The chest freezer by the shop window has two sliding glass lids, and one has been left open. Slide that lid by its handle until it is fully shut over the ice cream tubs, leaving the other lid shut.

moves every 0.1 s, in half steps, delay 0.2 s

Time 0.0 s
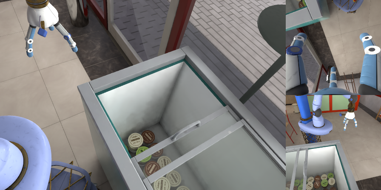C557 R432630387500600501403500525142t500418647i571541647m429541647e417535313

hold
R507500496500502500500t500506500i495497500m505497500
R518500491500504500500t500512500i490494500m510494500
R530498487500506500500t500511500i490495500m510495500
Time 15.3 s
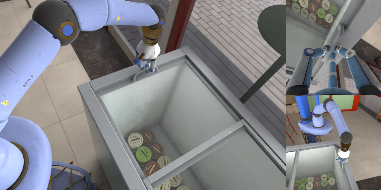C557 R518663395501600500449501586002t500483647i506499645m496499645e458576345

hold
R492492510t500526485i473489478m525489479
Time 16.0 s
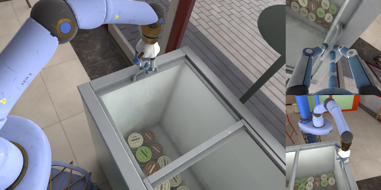C557 R517662396501600500449500586063t500453654i532516654m469516654e457575346

hold
R502498496m491506496
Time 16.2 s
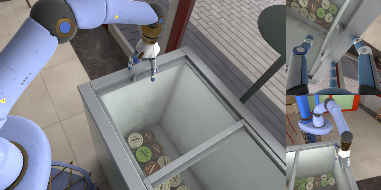C557 R518662395501600500449500586132t500423649i565537650m438535651e457575346

R502494496
R502486499
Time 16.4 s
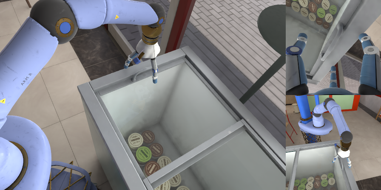C557 R518662395501600500449500586142t500418647i569540647m431540647e457575346

R498478504t500500501
R499468503t500501501
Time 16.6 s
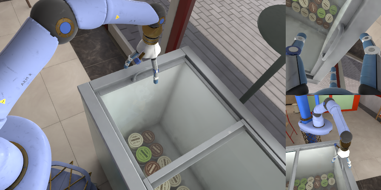C557 R518661395500600500449500586142t500417646i570541647m429541647e457575345

R500458500
R499450498
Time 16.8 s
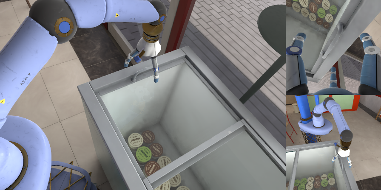C557 R518659395501600500449500586142t500417647i571541647m429541647e457574345

R495444496
R489438495
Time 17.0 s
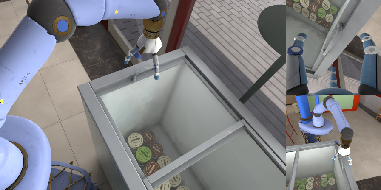C557 R518654395501600500449500586142t500418647i571541647m429541647e456573344

R484434491
R478432486
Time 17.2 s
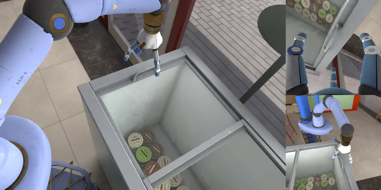C557 R517648395501600500449500586142t500418647i571541647m429541647e456571343

R477438484
R476446485
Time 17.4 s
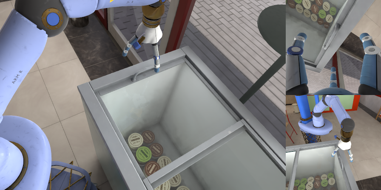C557 R515639393501600501449500586142t500418647i571541647m429541647e453565341

R477456487
R481462489
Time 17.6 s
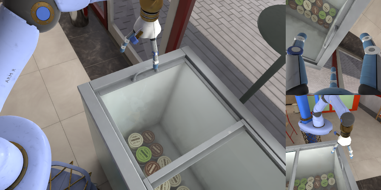C557 R512634392501600501449500586142t500418647i571541647m429541647e450561339

R486472490
R491482494
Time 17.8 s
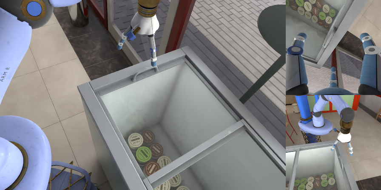C557 R510629391501600501449500586142t500418647i571541647m429541647e448558337

R495492496
hold
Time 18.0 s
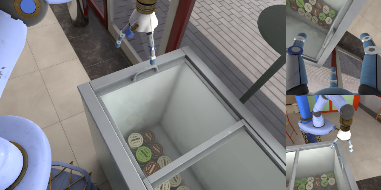C557 R509628390501600500449500586142t500418647i571541647m429541647e448557337

R500500500
hold
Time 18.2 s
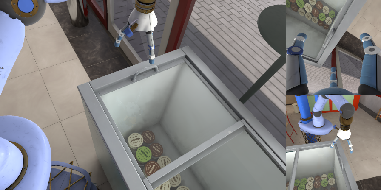C557 R509627390501600500449500586142t500418647i571541647m429541647e447557336

hold
hold
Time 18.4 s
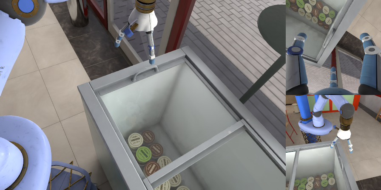C557 R509627390501600500449500586142t500418647i571541647m429541647e447557336

hold
hold
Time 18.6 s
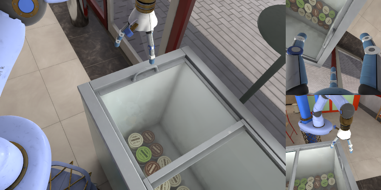C557 R509627390501600500449500586142t500418647i571541647m429541647e447557336

hold
hold
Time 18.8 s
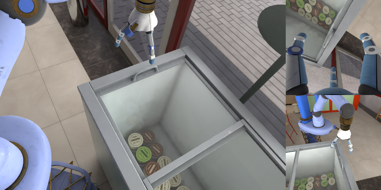C557 R509627390501600500449500586142t500418647i571541647m429541647e447557336

done
